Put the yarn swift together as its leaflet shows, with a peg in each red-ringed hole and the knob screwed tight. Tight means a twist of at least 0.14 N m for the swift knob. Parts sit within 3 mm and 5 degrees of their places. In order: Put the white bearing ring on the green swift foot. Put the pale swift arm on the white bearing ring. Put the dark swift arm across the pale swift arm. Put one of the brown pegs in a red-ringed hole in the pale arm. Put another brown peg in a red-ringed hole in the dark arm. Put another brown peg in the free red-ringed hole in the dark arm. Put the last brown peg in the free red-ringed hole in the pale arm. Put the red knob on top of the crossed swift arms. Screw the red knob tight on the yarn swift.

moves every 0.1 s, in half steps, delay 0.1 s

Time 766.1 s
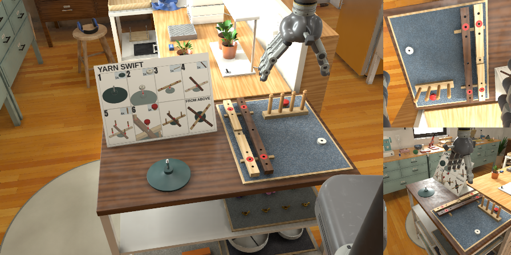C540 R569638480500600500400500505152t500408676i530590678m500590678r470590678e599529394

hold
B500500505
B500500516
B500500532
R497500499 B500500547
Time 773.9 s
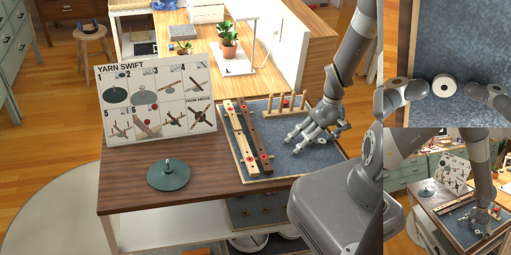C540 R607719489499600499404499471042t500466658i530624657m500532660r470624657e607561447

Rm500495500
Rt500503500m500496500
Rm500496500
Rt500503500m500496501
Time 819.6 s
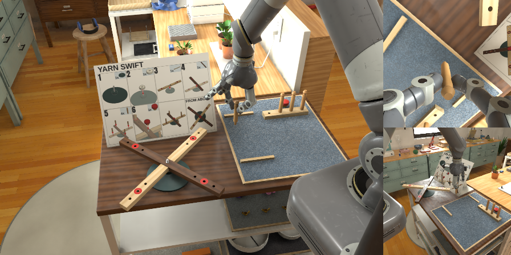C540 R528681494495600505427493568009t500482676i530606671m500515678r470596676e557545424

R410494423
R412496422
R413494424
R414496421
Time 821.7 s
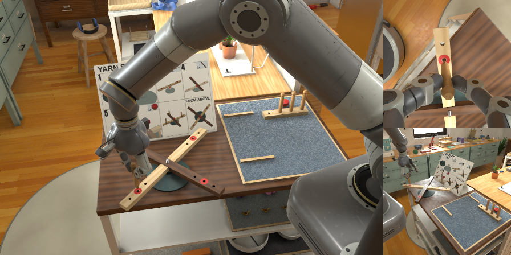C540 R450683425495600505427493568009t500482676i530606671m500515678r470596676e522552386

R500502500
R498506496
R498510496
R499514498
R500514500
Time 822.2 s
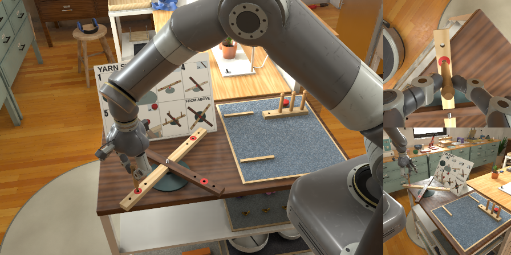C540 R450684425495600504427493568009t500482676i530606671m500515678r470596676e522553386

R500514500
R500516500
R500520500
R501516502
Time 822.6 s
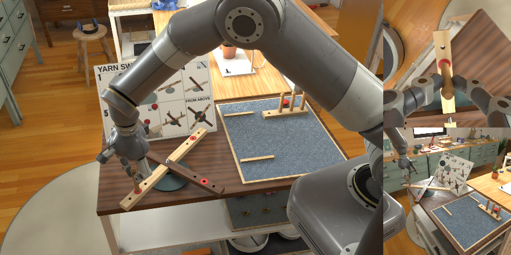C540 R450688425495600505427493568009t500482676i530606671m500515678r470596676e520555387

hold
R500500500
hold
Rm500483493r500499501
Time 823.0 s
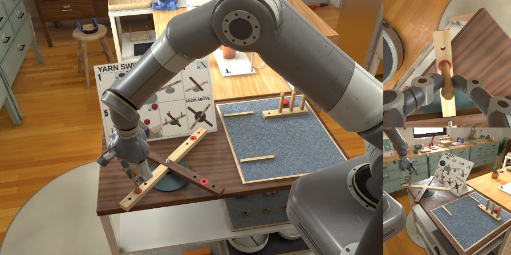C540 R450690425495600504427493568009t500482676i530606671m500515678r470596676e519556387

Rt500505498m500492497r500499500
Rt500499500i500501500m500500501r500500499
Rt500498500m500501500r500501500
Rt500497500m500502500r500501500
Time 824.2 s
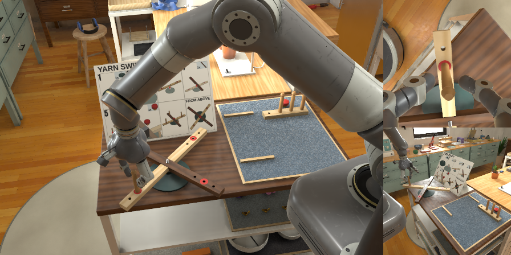C540 R450690425495600504427493568032t500471676i530619662m500527678r470619662e519556387

R499466503i500504497r500503498
R499450503
R512450512r500501500
R534462526
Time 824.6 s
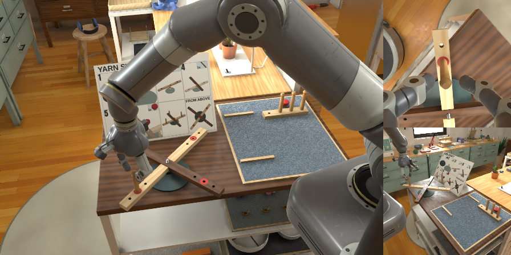C540 R449683425494600505427493568032t500471676i530625657m500527678r470625657e522552387

R557476546
R578488565
R588496573
R591502574
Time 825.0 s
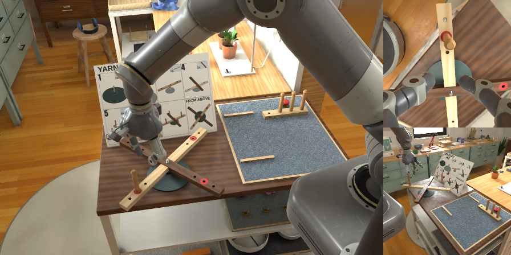C540 R461677435494600505427493568032t500471676i530625657m500527678r470624658e530546391

R592504576e533486531
R592502576e533488531
R591502574
R593506573
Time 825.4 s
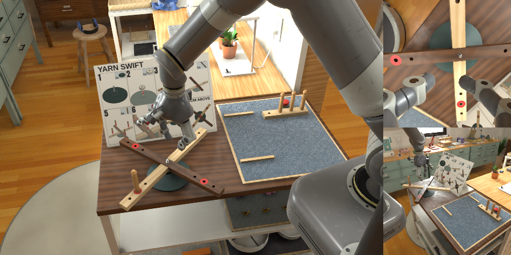C540 R481677452494600504427493568032t500471676i530625657m500527678r470623658e539542398

R592510571
R590510572
R592508571
R593506573
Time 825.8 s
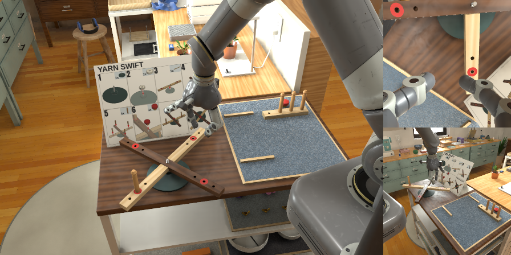C540 R502679468494600504427493568032t500471676i530625657m500527678r470623658e547541408

R593504575
R592506576
R591506579
R592508578
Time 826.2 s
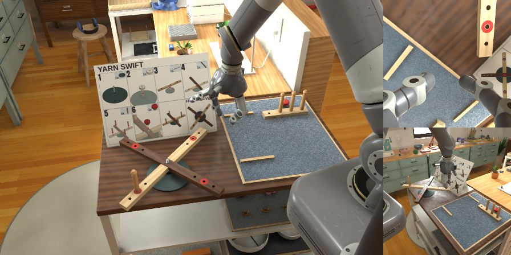C540 R523680485494600504427493568032t500471676i530625657m500527678r470623658e555542418

R592508576
R590508577
R590508577e531526547
R592510576
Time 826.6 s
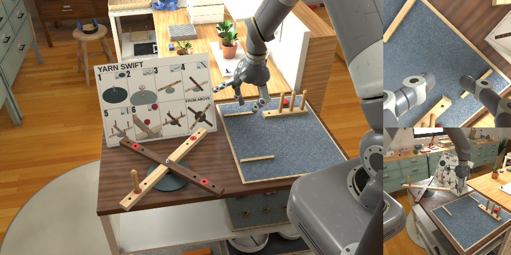C540 R543682502494600504427493568032t500471676i530625657m500527678r470623658e564546429

R591508574
R593506573
R587506571
R578508565
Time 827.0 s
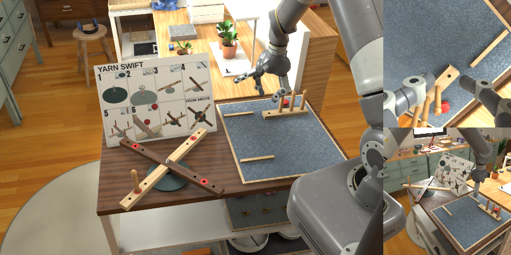C540 R564684519495600504427493568032t500471676i530625657m500527678r470623658e573553440

R559508549
R540504532
R520500515
R506500504
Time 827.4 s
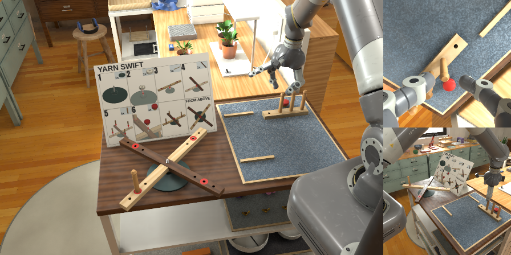C540 R577686531494600504427493568032t500471676i530625657m500527678r470623658e580560447

hold
hold
R500510500
R500524500
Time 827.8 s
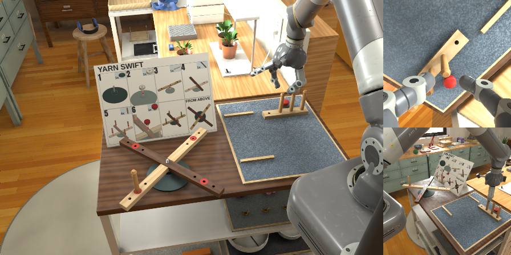C540 R578686531495600504427493568032t500471676i530625657m500527678r470623658e580560447

R499544503
R502556504
R503548501
R502530499
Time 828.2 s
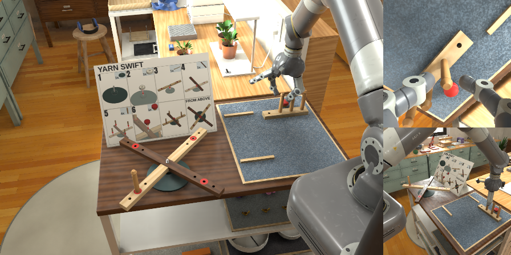C540 R578696532495600504427493568032t500471676i530625657m500527678r470623658e580565451

R499514498
hold
hold
hold
Rt500506500m500495500
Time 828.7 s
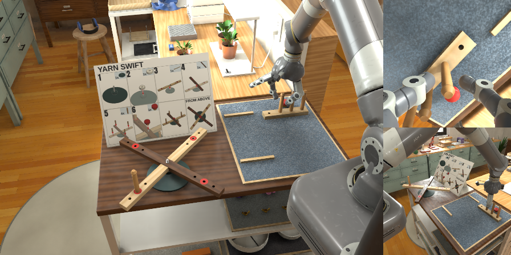C540 R578699532495600504427493568032t500471676i530625657m500527678r470623658e580567452

hold
Rt500506500m500495500
Rt500506500m500495500
Rt500506500m500495500
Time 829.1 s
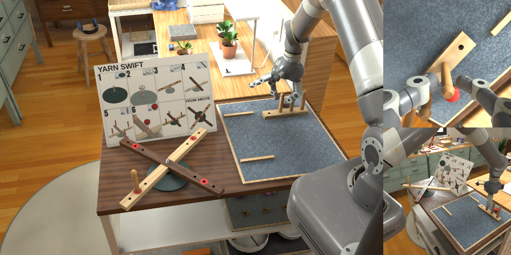C540 R578699532495600504427493568021t500477676i530625657m500522678r470623658e580567452

Rt500506500m500495500
Rt500506500m500495500
Rt500503500m500498500
R500492500t500504498i500498501m500493497r500500499
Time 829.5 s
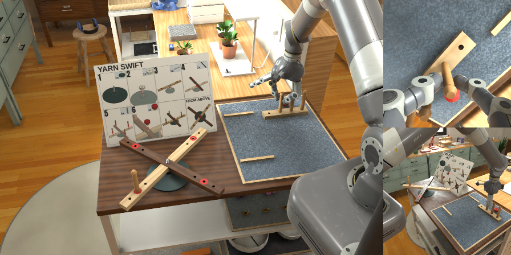C540 R578699532495600504427493568012t500483676i530625657m500518679r470623658e580567452

R500480500t500508496i500495504m500486494r500497503
R500462500t500511495i500493506m500481492r500493506
R499444498i500492506r500492506
R500442500t500511496i500492506r500492506
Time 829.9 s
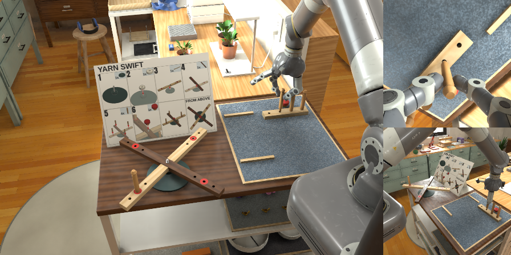C540 R578692532495600505427493568009t500483676i530619662m500516678r470618663e580565450

R500456500i500492506r500493505
R500474500i500492505r500493505
R501488502i500492505r500494504
Ri500492505
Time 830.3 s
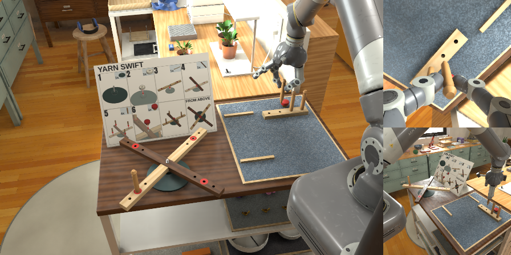C540 R578684532495600505427493568009t500483676i530608669m500516678r470609670e580560447

Ri500492505r500499501
Ri500492504r500499501
R493500495
R482496486i500496502r500501499
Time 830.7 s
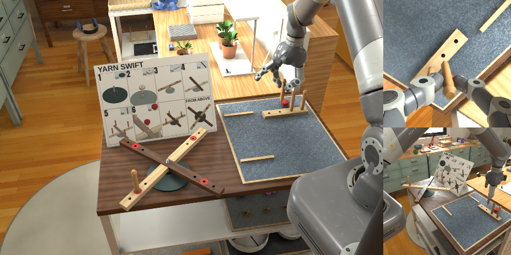C540 R578684532495600504427493568009t500483676i530599675m500516678r470606672e580560447

R461494474i500497501e476484483
R436494459e463476473
R415494447500500500500e457472465
R401494441e453472462
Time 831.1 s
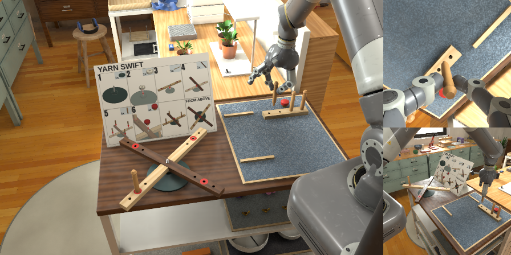C540 R567683524494600505427493568009t500484676i530595676m500516678r470603674e576556443

R395496437e451474462
R394498435e450478460
R394498435e450484460
R393496438
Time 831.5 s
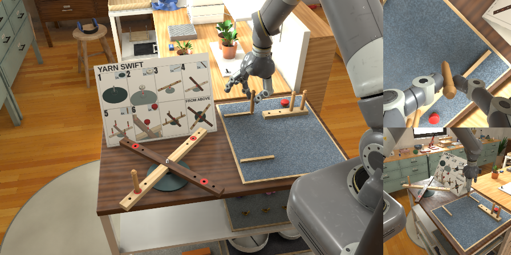C540 R544682510494600505427493568009t500484676i530595676m500516678r470602674e565550434

R391496443
R390494446
R389494449
R389496453499500503500
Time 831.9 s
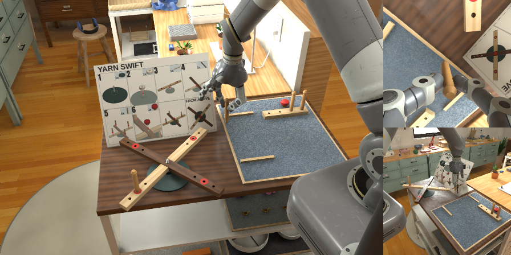C540 R519681498495600505427493568009t500484676i530595676m500516678r470602674e554548426

R386498457
R384498460
R383496463
R382492466
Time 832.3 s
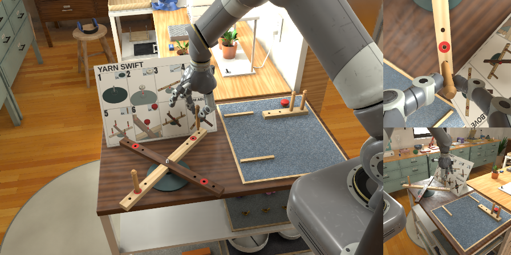C540 R494681488494600504427493568009t500484676i530595676m500516678r470602674e543551420

R383492469e441532475
R383494474e440540477
R380496475501498502500e447546486
R382496476e450552488
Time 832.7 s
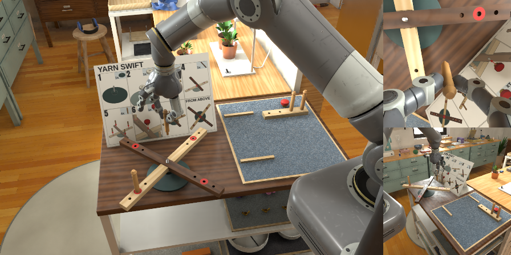C540 R467679481494600504427493568009t500484676i530595676m500516678r470602674e530559415

R394502477e452558492
R408512480e458558496
R438520485e471546499
R472524493e488524499
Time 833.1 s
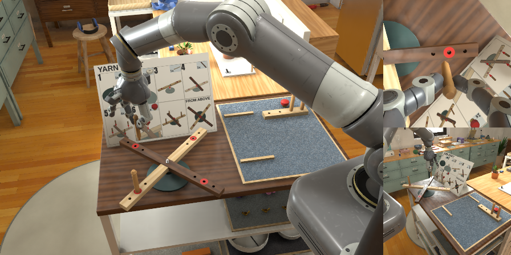C540 R445680476494600504427493568009t500484676i530595676m500516678r470602674e518572414

R494518496502500504500e496506500
hold
R500500500
hold
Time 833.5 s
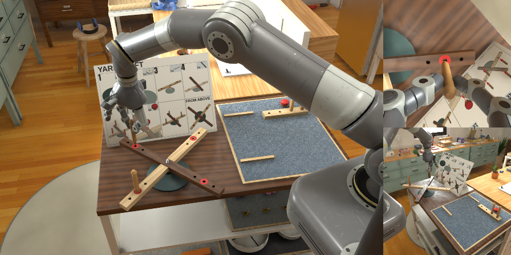C540 R442684476493600505427491568009t500484676i530595676m500516678r470602674e516576413

hold
hold
R498502501
R498506501501500497500
R498512501
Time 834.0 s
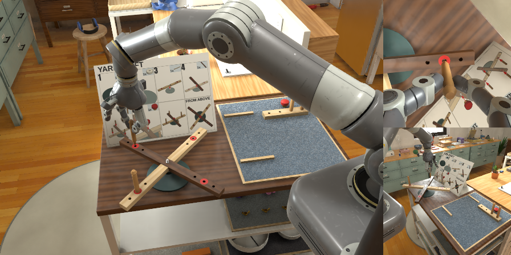C540 R442684476493600505427491568009t500484676i530595676m500516678r470602674e516576414

R497512499
R500512500
R502514499
R500518500
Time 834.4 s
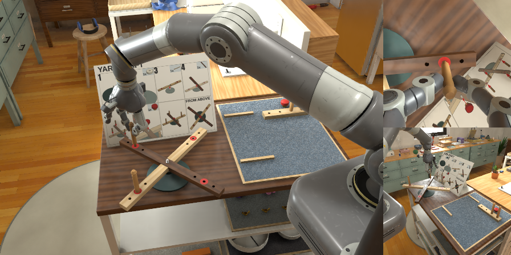C540 R442687476494600505427492568009t500484676i530595676m500516678r470602674e515578414

R500520500
hold
hold
R500498500
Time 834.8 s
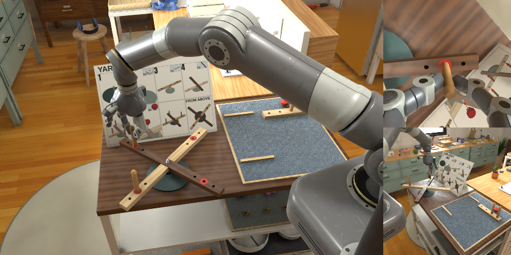C540 R442690476494600505427492568009t500484676i530595676m500516678r470602674e515580414

R500500500
Rt500508497m500487495r500504497
Rt500503499m500495499r500502499
Rt500499500m500501500r500501500
Rt500498500m500502500
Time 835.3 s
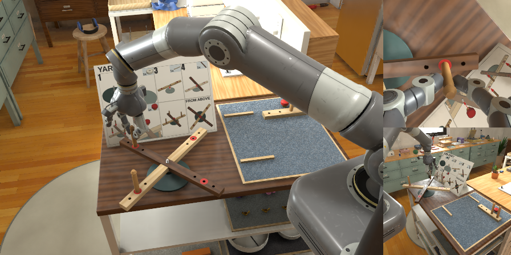C540 R442690476494600505427492568010t500483676i530595676m500517678r470602674e515580414

Rt500497500m500503500
Rt500496500m500504500r500499500
Rt500490500i500514493m500509500r500511493
Ri500517491m500506500r500514490
